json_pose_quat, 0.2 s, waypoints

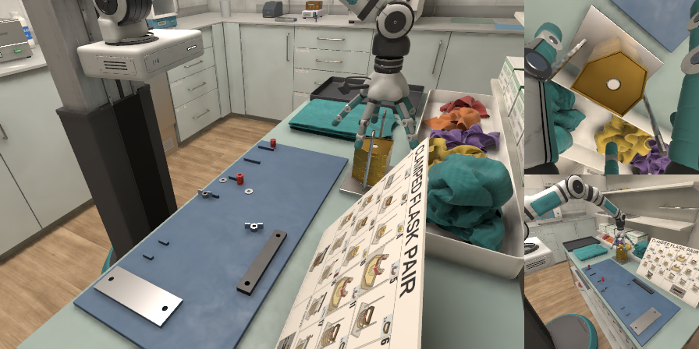R 752 5 152, 3 -2 -100, 45 89 0, 158, tips 0 -87 147, 104 -34 136, 51 70 148, -51 70 147, -105 -34 136. Base. Camera 739 -759 496, -31 78 -54, 94 35 -4
{"arm": {"position": [0.752, 0.005, 0.152], "rotation": [0.015, 0.231, 0.973, -0.004], "gripper": 0.158, "thumb": [0.000, -0.087, 0.147], "index": [0.104, -0.034, 0.136], "middle": [0.051, 0.070, 0.148], "ring": [-0.051, 0.070, 0.147], "little": [-0.105, -0.034, 0.136]}, "base": [0.000, 0.000, 0.000]}

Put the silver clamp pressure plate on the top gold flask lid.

{"arm": {"position": [0.748, 0.006, 0.153], "rotation": [0.021, 0.231, 0.973, -0.003], "thumb": [0.000, -0.082, 0.147], "index": [0.112, -0.037, 0.130], "middle": [0.051, 0.070, 0.147], "little": [-0.113, -0.037, 0.129]}, "base": [0.001, 0.000, 0.000]}
